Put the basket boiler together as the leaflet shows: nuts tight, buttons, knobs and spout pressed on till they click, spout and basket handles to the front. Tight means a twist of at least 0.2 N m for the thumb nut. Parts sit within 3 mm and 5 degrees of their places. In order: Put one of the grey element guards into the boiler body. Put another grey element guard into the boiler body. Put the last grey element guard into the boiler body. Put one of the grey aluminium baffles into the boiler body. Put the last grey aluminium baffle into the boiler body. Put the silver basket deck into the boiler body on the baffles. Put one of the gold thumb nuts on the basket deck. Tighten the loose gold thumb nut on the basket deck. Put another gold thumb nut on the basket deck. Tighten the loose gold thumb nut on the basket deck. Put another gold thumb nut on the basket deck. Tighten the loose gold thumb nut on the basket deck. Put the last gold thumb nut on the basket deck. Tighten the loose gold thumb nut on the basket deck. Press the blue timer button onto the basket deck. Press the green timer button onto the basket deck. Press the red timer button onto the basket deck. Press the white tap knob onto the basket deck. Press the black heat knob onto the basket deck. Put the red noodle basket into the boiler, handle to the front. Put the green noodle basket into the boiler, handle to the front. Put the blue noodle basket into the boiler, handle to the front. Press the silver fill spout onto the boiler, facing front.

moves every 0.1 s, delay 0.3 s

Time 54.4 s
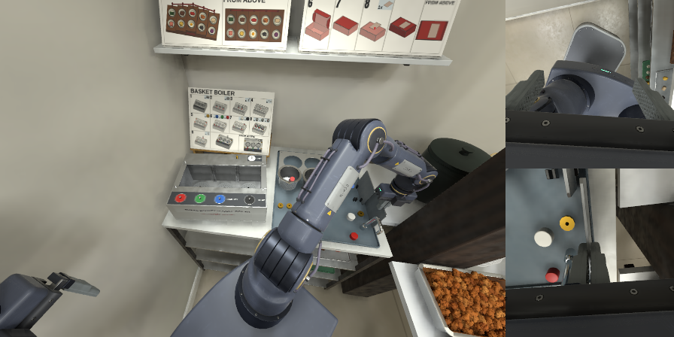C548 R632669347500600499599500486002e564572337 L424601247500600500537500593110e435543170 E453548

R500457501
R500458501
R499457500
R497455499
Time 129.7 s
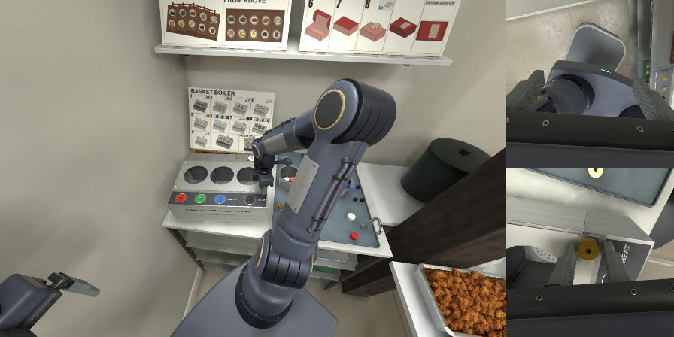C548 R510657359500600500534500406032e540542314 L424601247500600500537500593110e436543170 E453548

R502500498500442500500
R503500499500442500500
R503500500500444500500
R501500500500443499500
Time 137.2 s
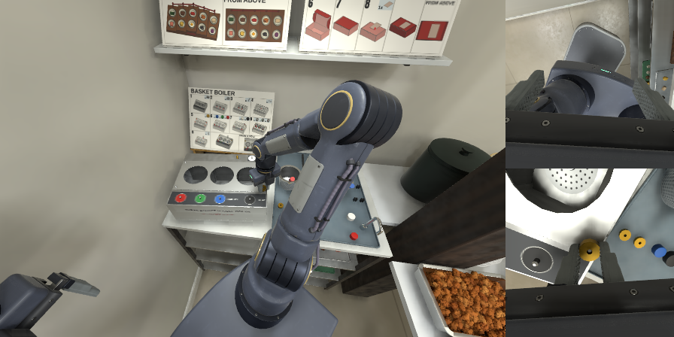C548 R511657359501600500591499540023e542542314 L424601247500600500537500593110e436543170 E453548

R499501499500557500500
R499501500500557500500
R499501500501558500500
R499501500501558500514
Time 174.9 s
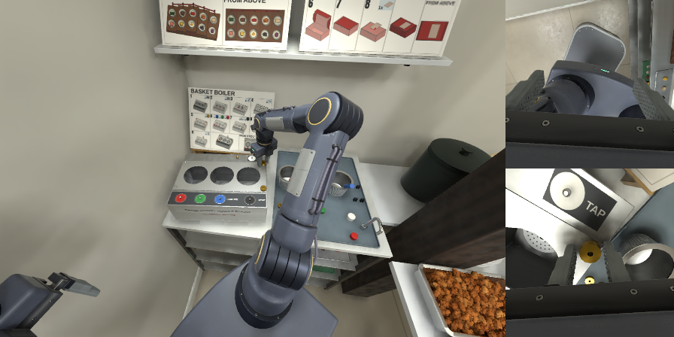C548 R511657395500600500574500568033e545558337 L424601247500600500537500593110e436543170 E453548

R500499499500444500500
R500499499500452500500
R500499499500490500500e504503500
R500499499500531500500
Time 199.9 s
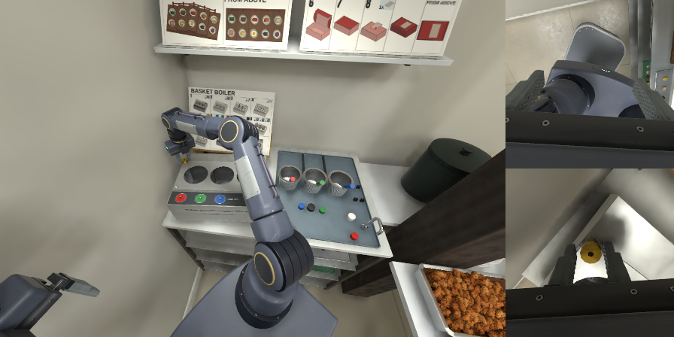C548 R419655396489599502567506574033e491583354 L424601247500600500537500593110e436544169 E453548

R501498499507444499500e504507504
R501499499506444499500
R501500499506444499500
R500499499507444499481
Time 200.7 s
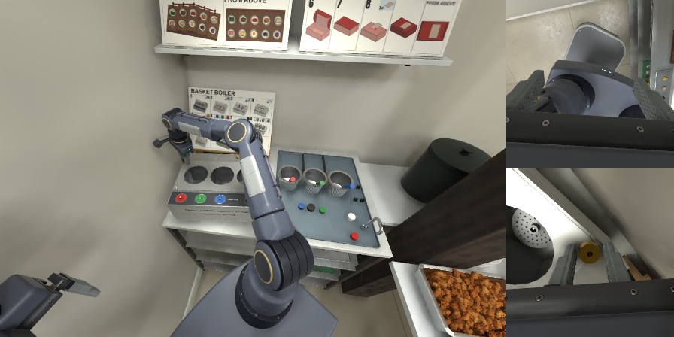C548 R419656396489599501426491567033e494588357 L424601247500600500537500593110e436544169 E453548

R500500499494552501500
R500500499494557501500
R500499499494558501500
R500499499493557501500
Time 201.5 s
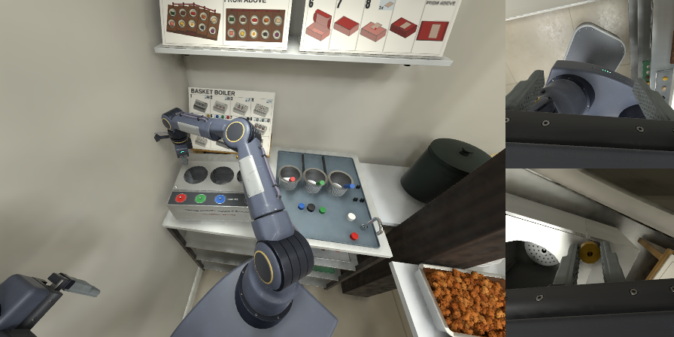C548 R419656396489599502472495596025e493586356 L424601247500600500537500593110e436543169 E453548

R500499498493556502500e498498498
R500499498493556502500
R500499498493557502500
R500499499492558502515
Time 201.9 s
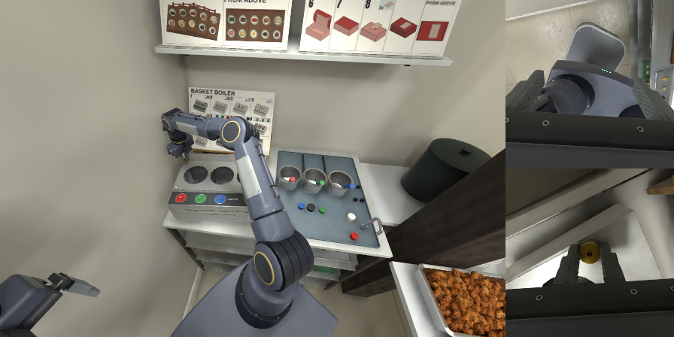C548 R419656396489599502552504586025e491584354 L424601247500600500537500593110e436543169 E453548

R500500498493558503508
R500500498494549503500
R499500498498510501500
R500499500503469500500e504507505
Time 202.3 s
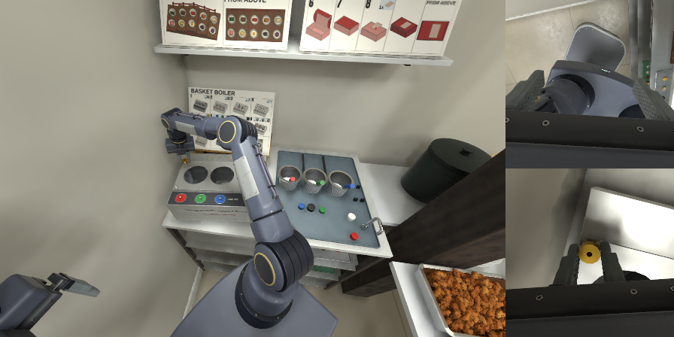C548 R419656396490599502598509520025e489582352 L424601247500600500537500593110e436544169 E453548

R502498500506448500500
R503498500507443500500
R501498499507443499500
R500499499507443499500
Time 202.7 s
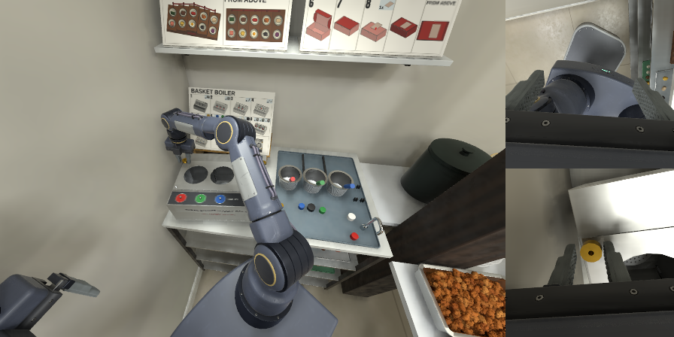C548 R419656396489599501599511500033e489582352 L424601247500600500537500593110e436544169 E453548

R501499499507443499500
R501499499507443499500e504509506
R501499500506444499500
R501499501506444499500
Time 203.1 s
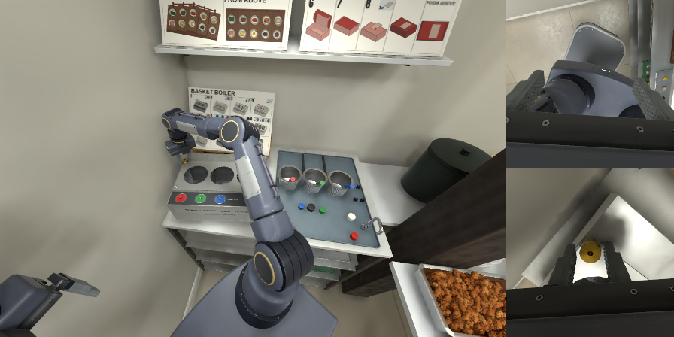C548 R419656396488599502567507574033e491583354 L424601247500600500537500593110e436544169 E453548

R500499499507443499500
R500499499507443499500
R501499499507443499500
R501499499507443499480e504508504
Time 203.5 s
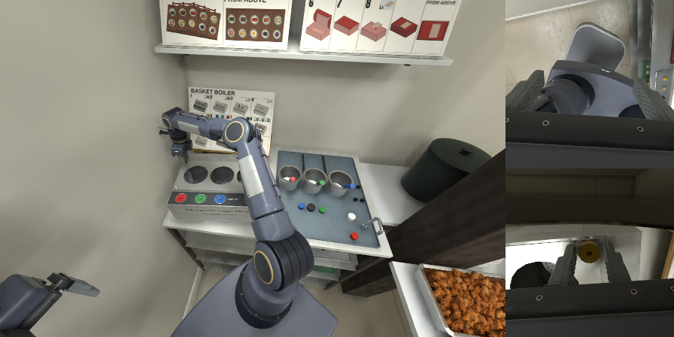C548 R419655396489599501491498600033e493586356 L424601247500600500537500593110e436544169 E453548

R501499499507443499500
R501498499506446499500
R501498500504466500500
hold
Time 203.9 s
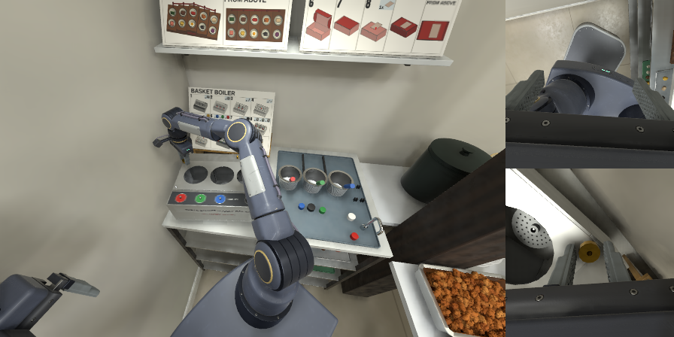C548 R419655396489599502420490560033e494588357 L424601247500600500537500593110e436544169 E453548

hold
R500499499500500500500
hold
hold
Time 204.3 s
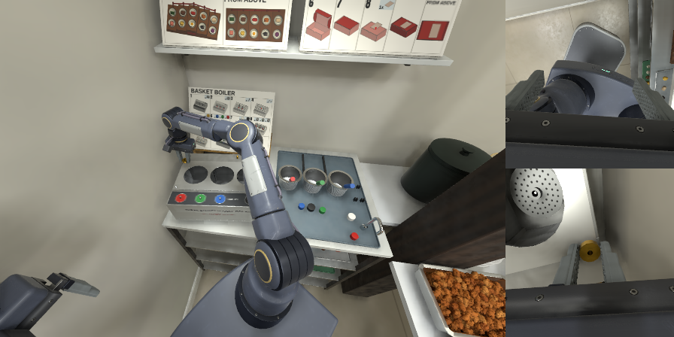C548 R420655397489599501401488512025e494590358 L424601247500600500537500593110e436544169 E453548

R500500499498523501500
R500500499495546501500
R500500499494556501500
R500499499494556501500e498498499
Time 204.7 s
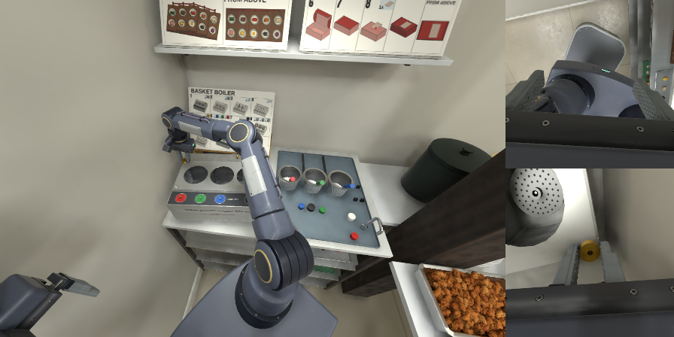C548 R420655396489599501401489512025e494590358 L424601247500600500537500593110e436544169 E453548

R500499499494557501500
R500499499493557502500
R500499499493557502500
R500499499493557501500
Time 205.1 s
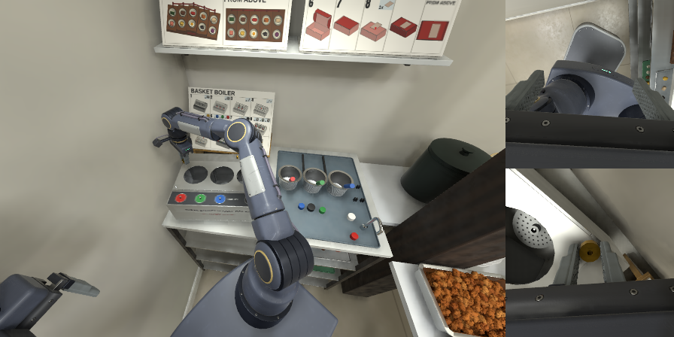C548 R420655397489599502435491576025e493588357 L424601247500600500537500593110e436543169 E453548

R501499499493557501500
R501499499493557501500
R501499499493556501500e497498498
R501499499493558501500
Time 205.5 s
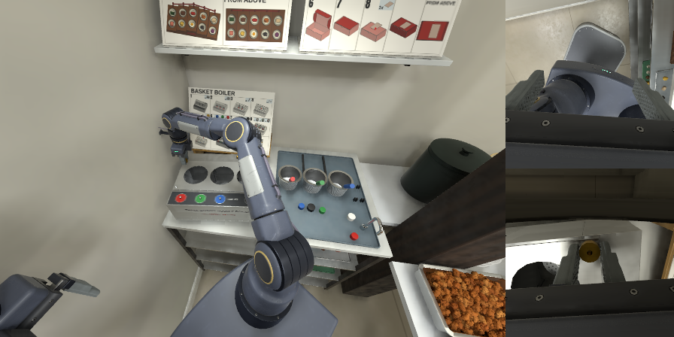C548 R419656396489599502513500599025e492585355 L424601247500600500537500593110e436543169 E453548

R501499500493557502500
R501499500493557502515
R501499499493556502508
R501499499495550502500
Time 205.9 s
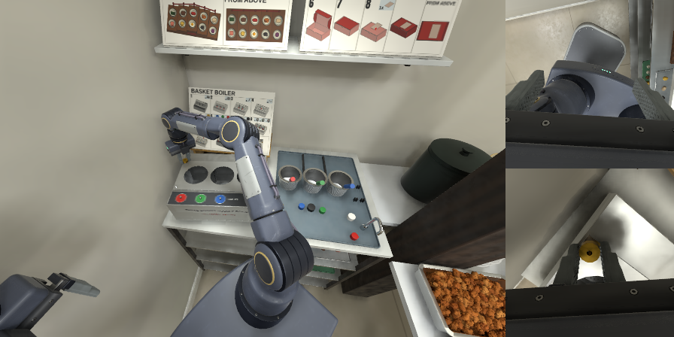C548 R420656396489599502575507566025e491583353 L424601247500600500537500593110e436544169 E453548

R501499499499511501500
R501499499503469500500e505506505
R501499499506447500500
R500499499507442500500
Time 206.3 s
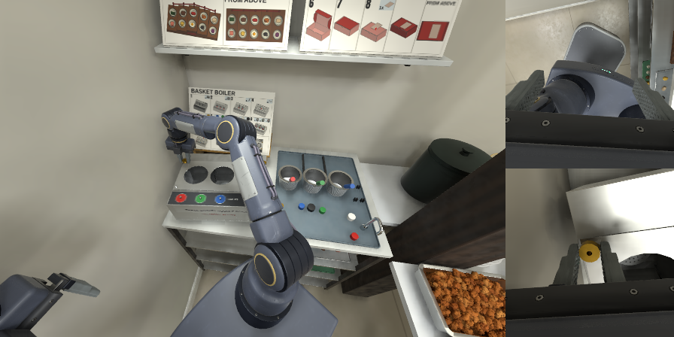C548 R420656396489599501598511482027e489580351 L424601247500600500537500593110e436544169 E453548

R500499499507444499500
R501500499506444499500
R501500499506443499500
R500500499507444499500e503509505
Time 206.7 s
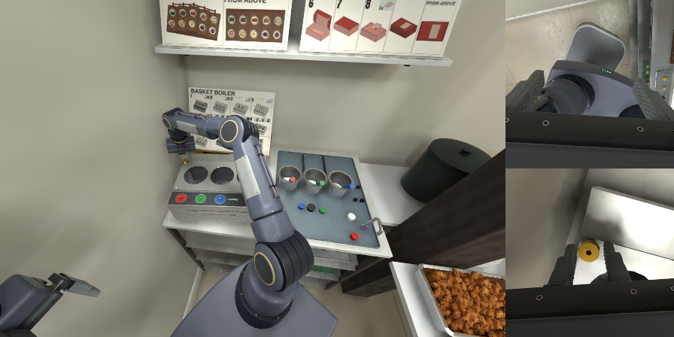C548 R420656396488599502590510541033e491582353 L424601247500600500537500593110e436544169 E453548

R500499499507443499500
R500499499507444499500
R500499499507443499500
R500500499506443499500
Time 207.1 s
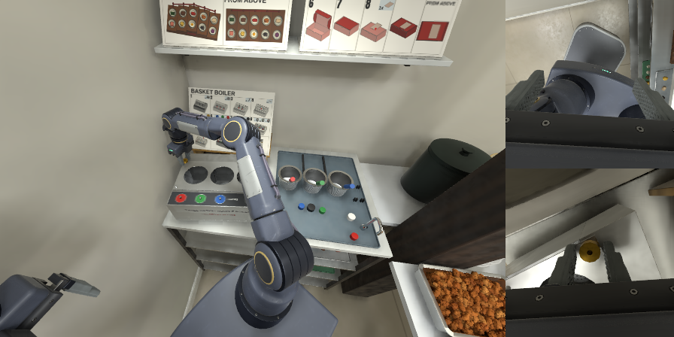C548 R420656396489599501531502595033e492585355 L424601247500600500537500593110e436544169 E453548

R500500500506442499500
R500500500507444499480e502509504
R501499499507443499500
R501499498506451499500
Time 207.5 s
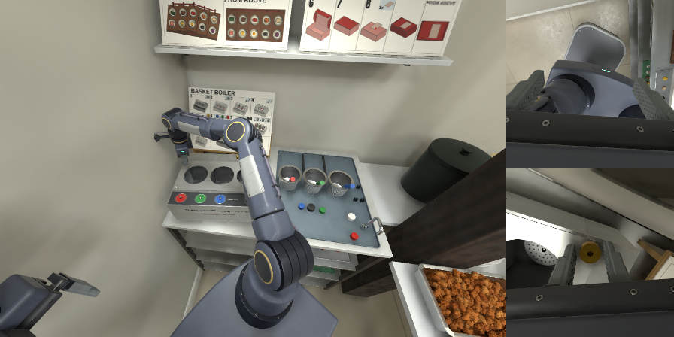C548 R419656396489599501450493587033e493587356 L424601247500600500537500593110e436544169 E453548

R501499499502489500500
R500499499497530501500
R500499499494553502500e499497499
R500499499494557502500
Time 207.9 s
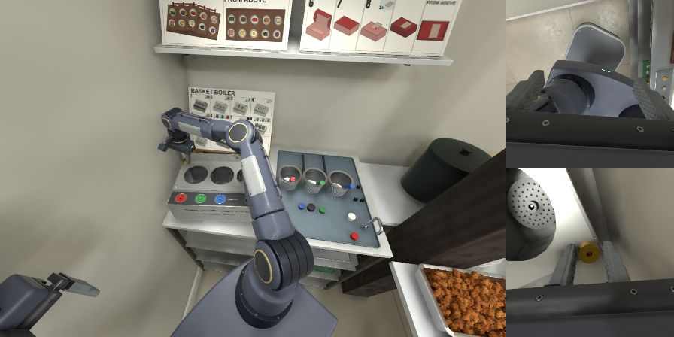C548 R420656396489599501404489526026e494590357 L424601247500600500537500593110e436544169 E453548

R501499499494557501500
R501499499493558501500
R501499499493557501500
R500499499493557501500e496497497
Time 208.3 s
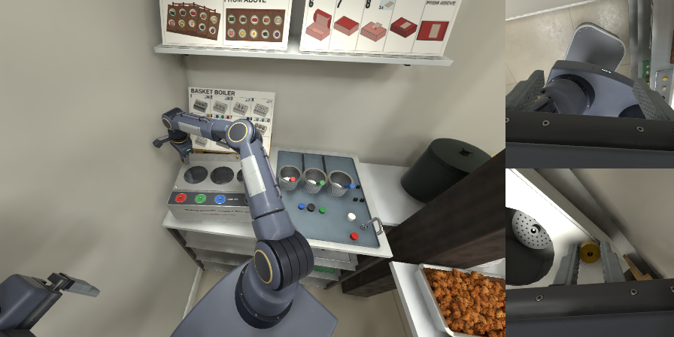C548 R419656396488599502435491575025e494588357 L424601247500600500537500593110e436544169 E453548

R500499499493557501500
R500499499493557501500
R500499499493557501500
R500499499493557502500
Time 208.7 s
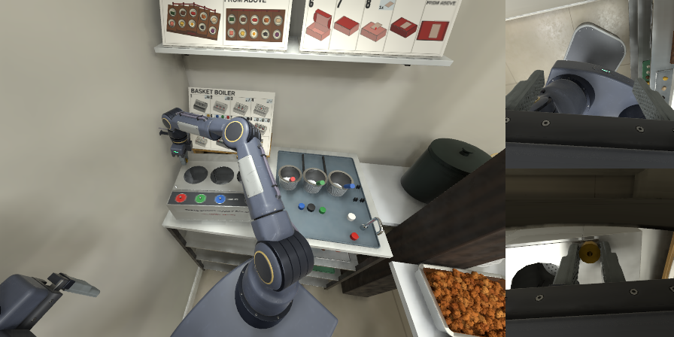C548 R419656396489599502512500599025e492585355 L424601247500600500537500593110e436544169 E453548

R501499498493556502500e499497498
R501499498493557502514
R501499498493557502508
R500499498494549502500
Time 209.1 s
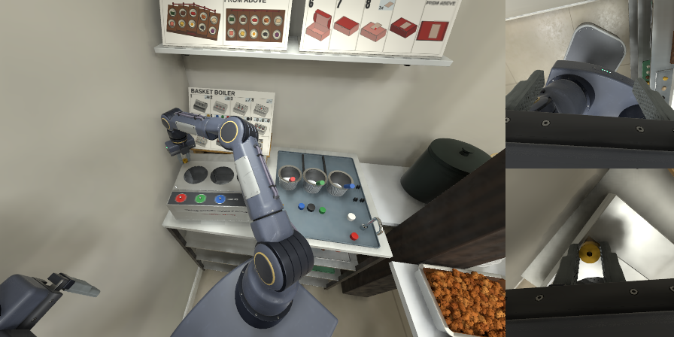C548 R419656396490599502581507558025e490583353 L424601247500600500537500593110e436544169 E453548

R500499499498511502500
R501499499503470500500
R501500499506447499500e506507505
R501500499507443499500
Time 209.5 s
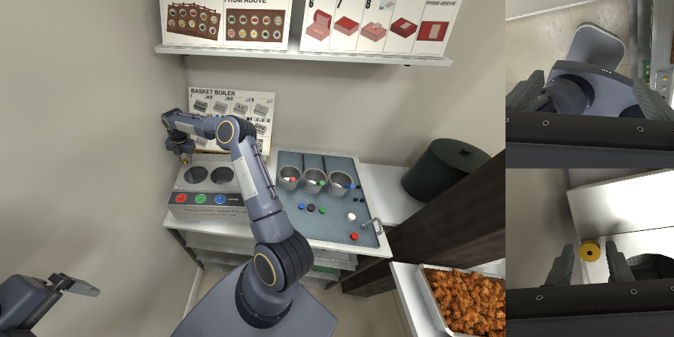C548 R419656396489599502598511482039e489581351 L424601247500600500537500593110e436544169 E453548

R501499500506443499500
R501499500506444499500
R500499499506444499500
R500499500507443499500e505508504
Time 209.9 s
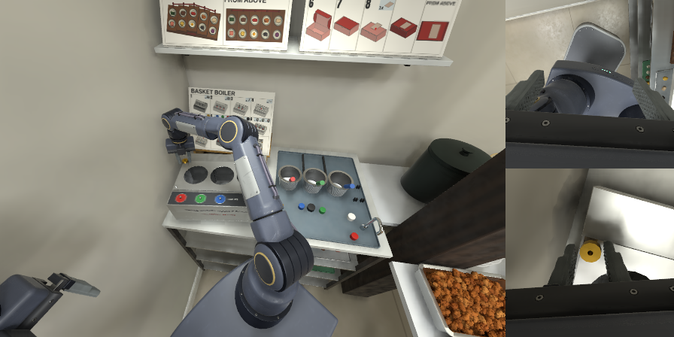C548 R419656396489599502590509542033e491582353 L424601247500600500537500593110e436544169 E453548

R501499500507443500500
R502500500506444499500
R501500499507443499500
R500500498507443499500
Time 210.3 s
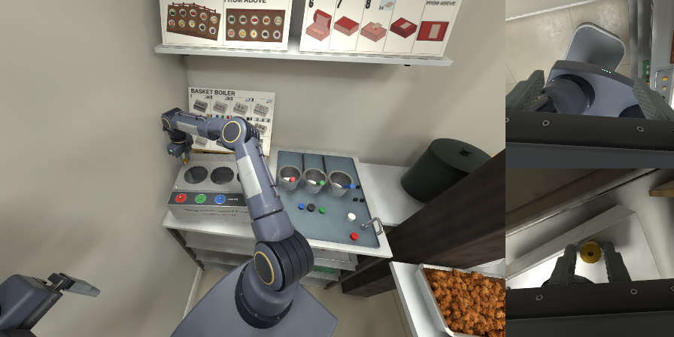C548 R419656396489599501530502595033e492585355 L424601247500600500537500593110e436544169 E453548

R500499499507443499500e503508504
R500499499506444499480
R501499499506444499500
R500499499506448499500
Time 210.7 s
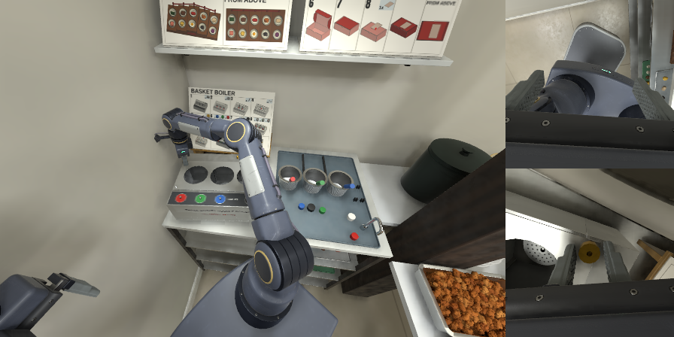C548 R420656396489599502450493586033e493587356 L424601247500600500537500593110e436544169 E453548

R500499499504466500500
R500499499502487500500
hold
hold
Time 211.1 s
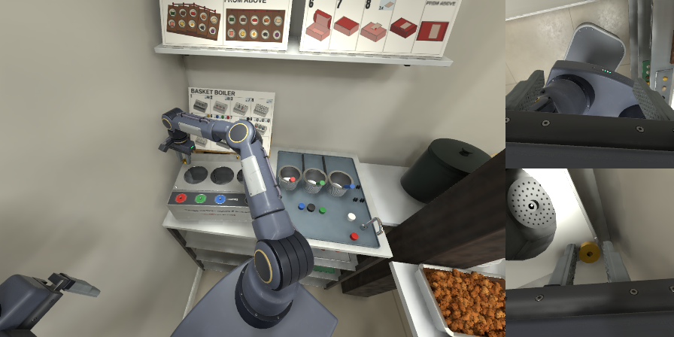C548 R419656396489599501403489523026e494590358 L424601247500600500537500593110e436544169 E453548

R500499499500501501500
hold
hold
R499499499497523501500
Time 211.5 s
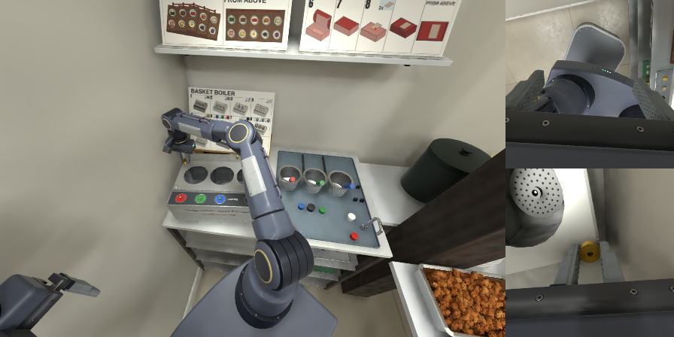C548 R419656396489599502401489512024e494590358 L424601247500600500537500593110e436544169 E453548

R499499499495546502500e499499499
R499499499494555502500
R500499499494557502500
R500499499494558502500
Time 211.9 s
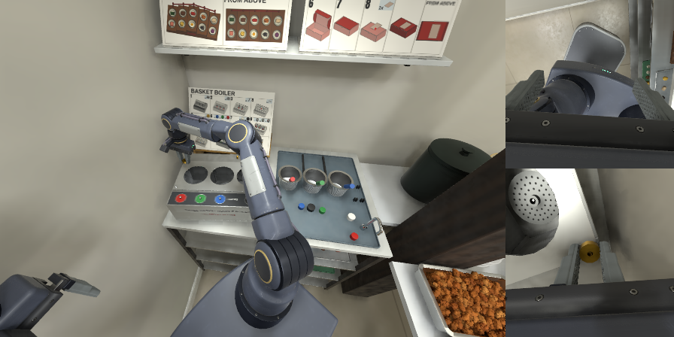C548 R419656396490599501406490533024e493590357 L424601247500600500537500593110e436543169 E453548

R500499499494558502500
R499499499494557501500e497497498
R499499499493557501500
R499499499493557502500
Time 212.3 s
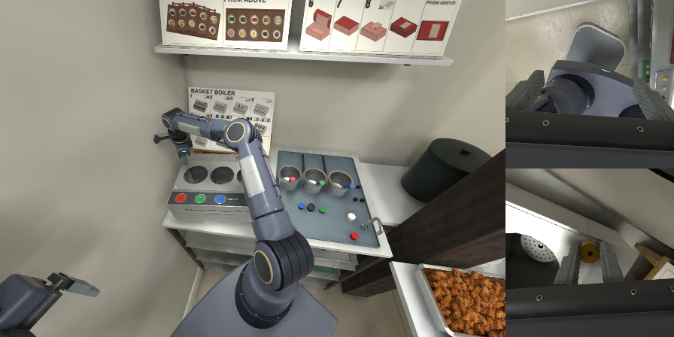C548 R419656396489599502461494592023e493587356 L424601247500600500537500593110e436544169 E453548

R500499499493557502500
R500499499493558502500
R499499499493556502500
R499499499492557502500
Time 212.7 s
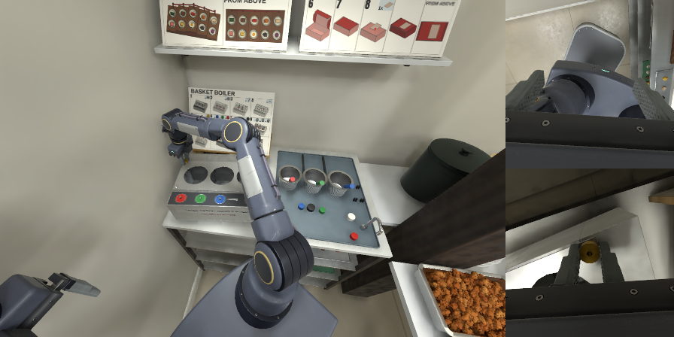C548 R419656396489599502542503591023e492585355 L424601247500600500537500593110e436543169 E453548

R499499499493556502514e497500498
R499499500493557502509
R499499500494549503500
R499499500499511502500
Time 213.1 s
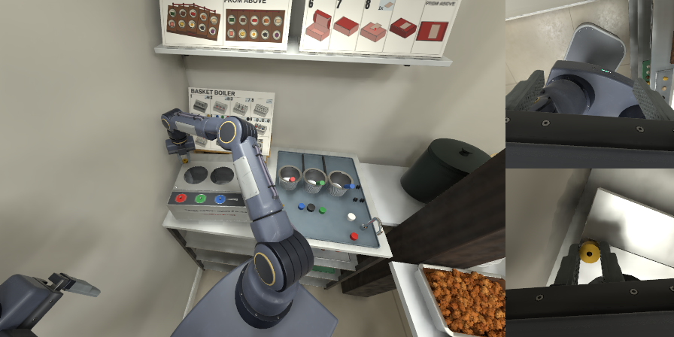C548 R419656396490599502591509540023e489583353 L424601247500600500537500593110e436543169 E453548

R501499499504469500500
R502499499506448500500
R502499499506443499500
R501499499506444499500
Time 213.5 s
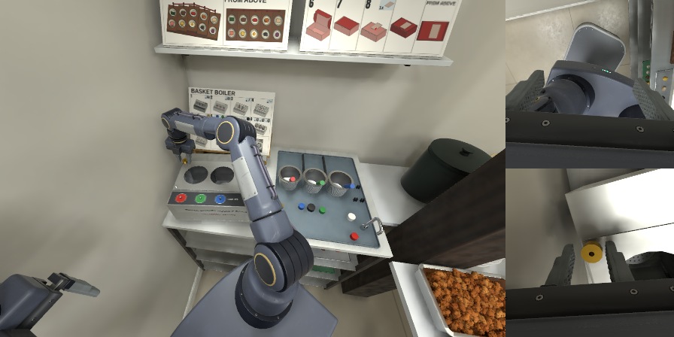C548 R419656397489599502599511491033e489582352 L424601247500600500537500593110e436543169 E453548

R501499499506443499500e505508505
R502498499507443499500
R501498499507443499500
R500499499507443499500
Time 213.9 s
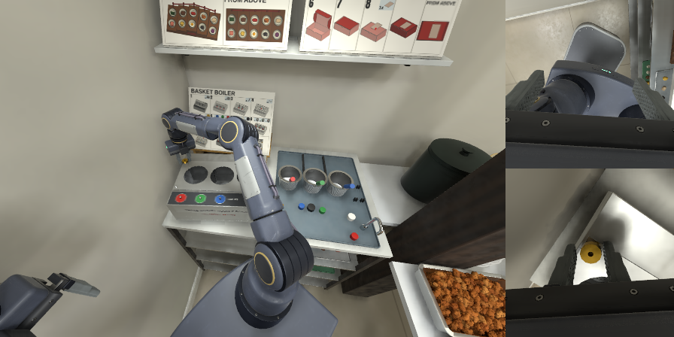C548 R419656396489599501574508566032e490583353 L424601247500600500537500593110e436544169 E453548

R500500499507443499500
R501499498507442499500e505508505
R501499499506444499500
R501499499506444499500
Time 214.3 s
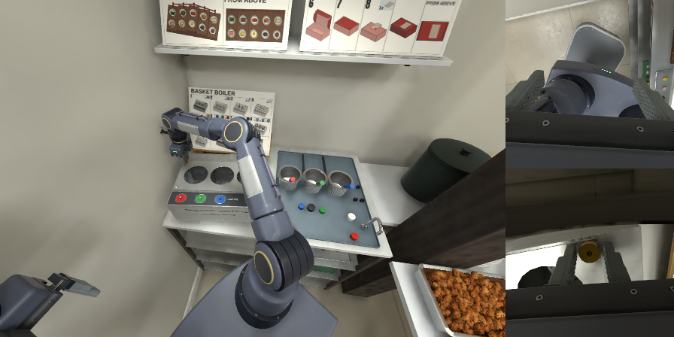C548 R419656396489599502500498600032e492585355 L424601247500600500537500593110e436544169 E453548

R501498499507443499481
R501498499507443499500
R501499500506451499500
R500499500501489500500e500506502
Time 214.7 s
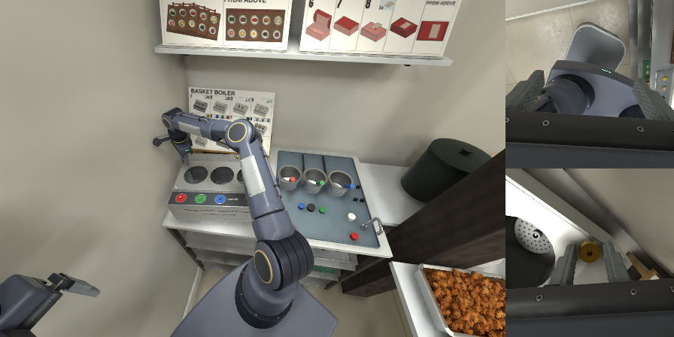C548 R419656396489599501427491568032e494588357 L424601247500600500537500593110e436544169 E453548

R500499499496531501500
R500499499494553501500
R500499499494557501500
R499499499494557501500
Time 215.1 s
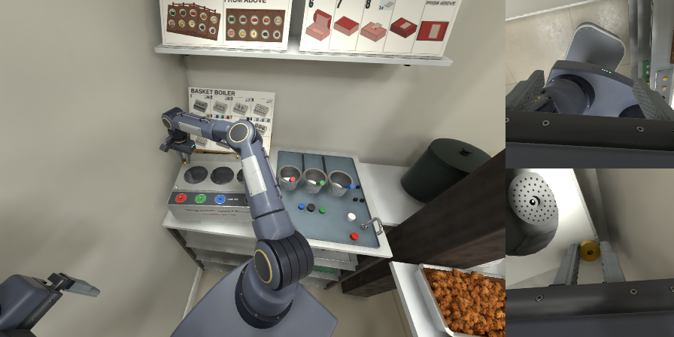C548 R420656396489599501407489534024e494590358 L424601247500600500537500593110e436544169 E453548

R499499499494557501500
R500499499494556501500e498496497
R500499499494556502500
R500499499494556502500
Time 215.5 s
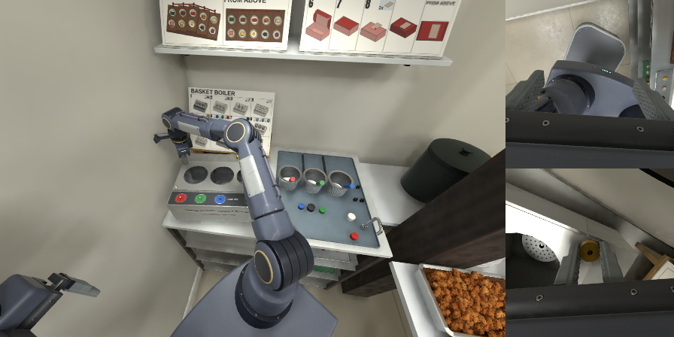C548 R419656396489599501462495592023e493587356 L424601247500600500537500593110e436544169 E453548

R500499499493557501500
R499499499493557502500
R499499499493557502500e497499498
R499499499493557502500
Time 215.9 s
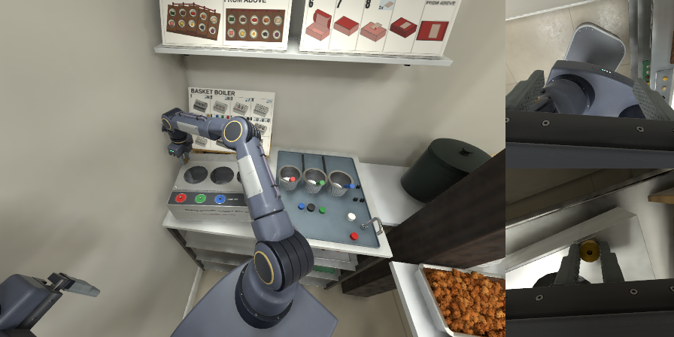C548 R419656396489599503542502591023e492585355 L424601247500600500537500593110e436543169 E453548

R499499499492558503515
R499499499493556503509
R499499499494550503500
R499499499499510502500
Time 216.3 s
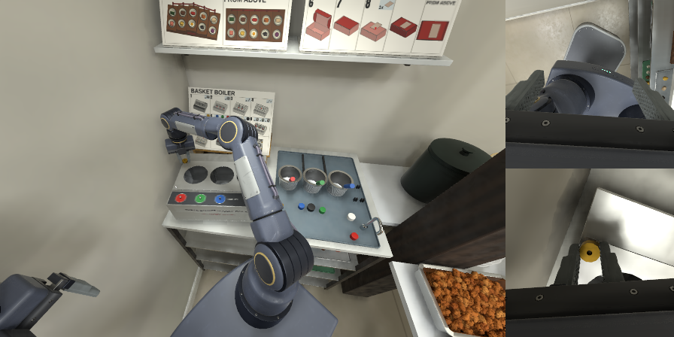C548 R419656396490600502595509530023e490583353 L424601247500600500537500593110e436543169 E453548

R499500499503469501500
R501500499506448500500
R502499499507443499500e506508507
R501498499507444499500
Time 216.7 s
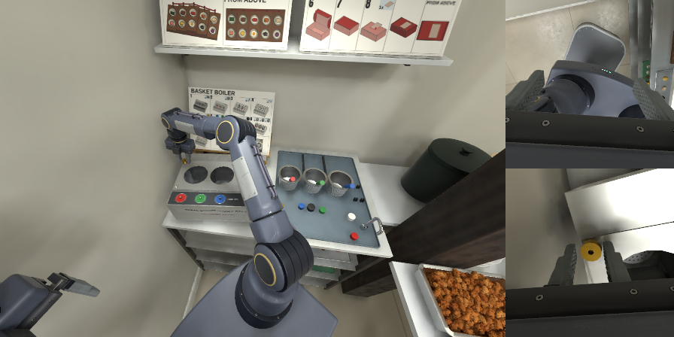C548 R419656396489599502599511491032e489581352 L424601247500600500537500593110e436544169 E453548

R501499500506443499500
R501499499506443499500
R501499499507442499500
R501499499507443499500
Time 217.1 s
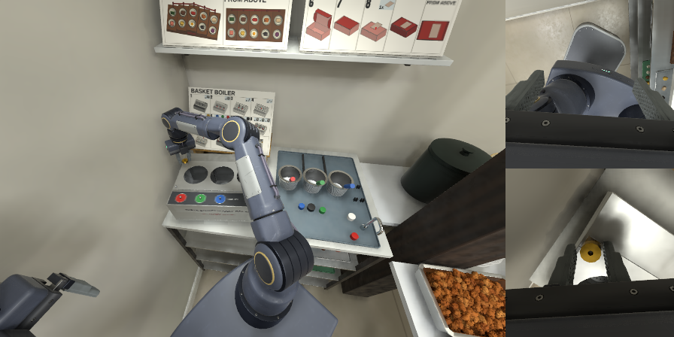C548 R419655396489599502574507566032e491583354 L424601247500600500537500593110e436544169 E453548

R501499499507444499500
R500499499507443499500e503509505
R500500499507443499500
R501500499506443499500
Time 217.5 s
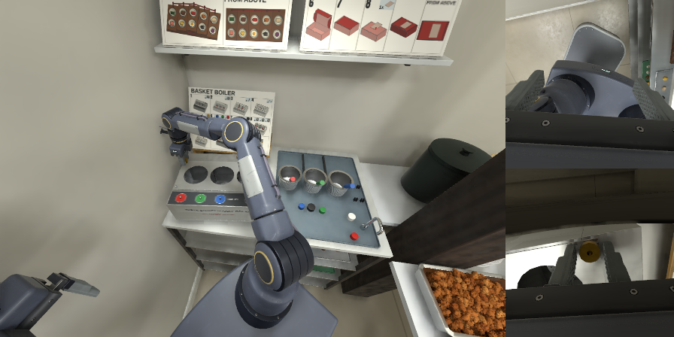C548 R419655396489599502501499600032e492585355 L424601247500600500537500593110e436544169 E453548

R500499499506444499481
R500499499507443499500
R501499499507448499500
R501499499504467500500
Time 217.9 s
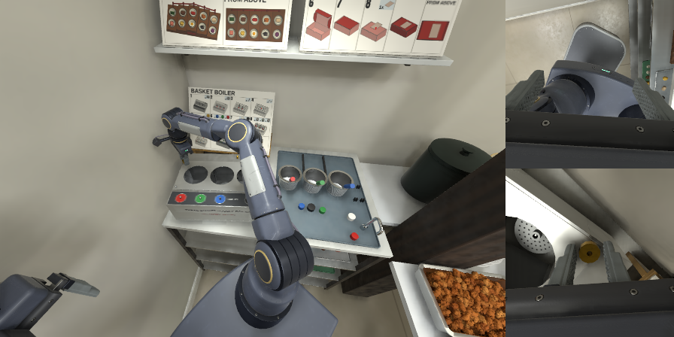C548 R419655396489599501427491567032e494588357 L424601247500600500537500593110e436544169 E453548

R501499499501486500500
hold
hold
hold
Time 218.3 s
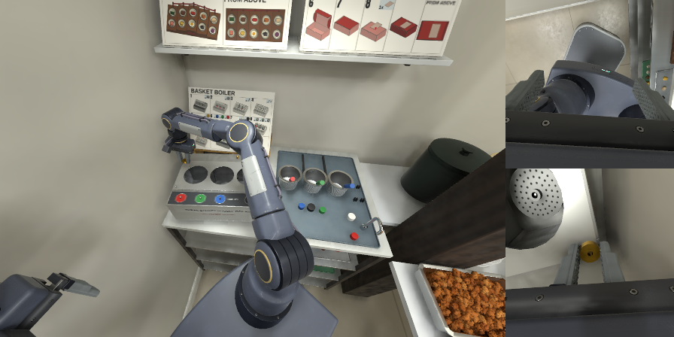C548 R419656396489599501401489512024e494589358 L424601247500600500537500593110e436544169 E453548

hold
R499499500498524501500e500502501
R499499500495547501500
R499499500494557502500
R500499500494558502500
R500499500494557502500
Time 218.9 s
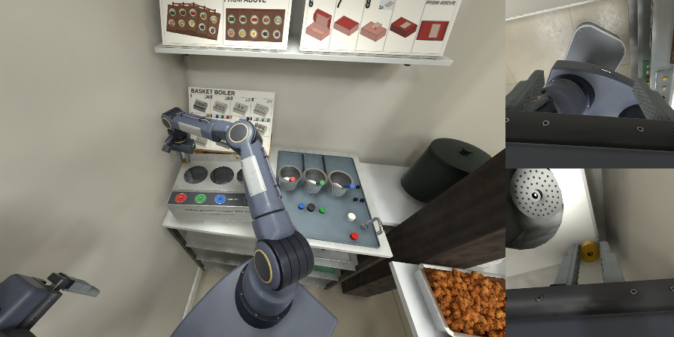C548 R419656396489599501403489523024e494590358 L424601247500600500537500593110e436544169 E453548

R500499500494559501500
R500499499494557501500e497495497
R500499499494556501500
R501499499493556501500
